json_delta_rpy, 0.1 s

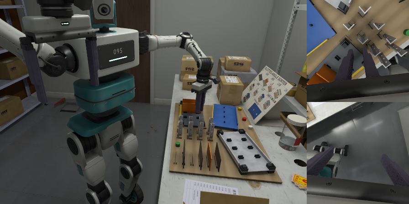R 371 -347 489, 0 0 -100, 0 -100 0, 128. L 373 363 145, 0 0 -100, -6 -100 0, 24. Base. Camera 833 -583 684, -58 69 -44, 77 64 1

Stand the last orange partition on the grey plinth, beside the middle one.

{"left": {"position": {"x": 18.9, "y": -21.5, "z": -3.1}, "rotation": {"roll": -0.3, "pitch": 0.0, "yaw": -5.8}}}
